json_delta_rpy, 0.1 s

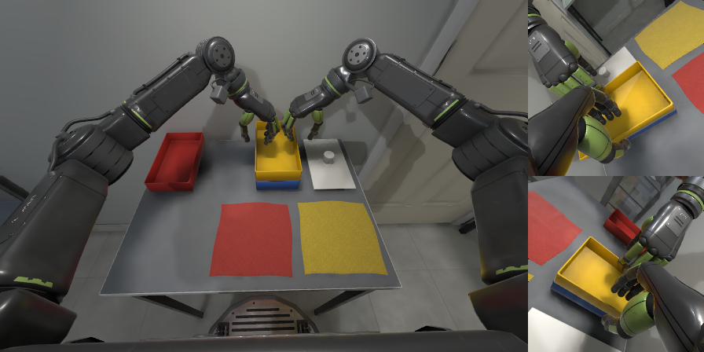R 546 -119 123, 0 0 -100, 1 100 0, 38, tips 15 20 124, 21 73 125, 4 74 126, -12 74 122, -28 75 109. L 538 5 122, 0 11 -99, 1 99 11, 39, tips 15 -20 124, 22 -73 125, 4 -75 125, -13 -73 121, -27 -76 109. Base. Camera 101 -3 490, 63 -2 -77, -3 -100 0

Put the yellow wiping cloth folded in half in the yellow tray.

{"right": {"position": {"x": -5.7, "y": -5.2, "z": 1.4}, "middle": {"middle_x": 0.0, "middle_y": -1.2, "middle_z": -1.1}}, "left": {"position": {"x": -14.2, "y": -2.7, "z": 1.4}, "rotation": {"roll": -0.3, "pitch": -0.1, "yaw": 0.0}, "grip": 0.40}}
